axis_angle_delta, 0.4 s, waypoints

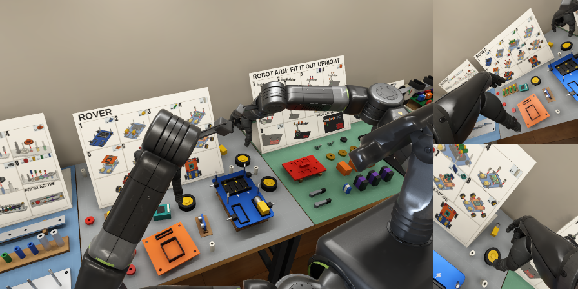R 619 -19 121, -2 10 -100, 100 7 -1, 50, tips 15 2 124, 15 91 125, 6 44 74, -10 40 66, -21 39 60. L 397 312 278, 0 0 -100, -100 0 0, 96, tips 15 12 123, 21 -106 124, 4 -106 125, -13 -107 122, -28 -104 102. Base. Camera -50 439 758, 67 -37 -64, -48 -88 0

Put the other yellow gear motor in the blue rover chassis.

right position: 7.7 1.3 -5.0; rotation: 0.48 -0.82 0.31 0.9; gripper: 5.0; thumb: 0.0 0.0 0.0; index: 0.0 0.0 0.0; middle: 0.0 0.0 -0.1; ring: 0.0 0.0 0.0; little: 0.0 0.0 -0.1
left position: 0.0 0.0 0.0
base: 0.0 0.0 0.0
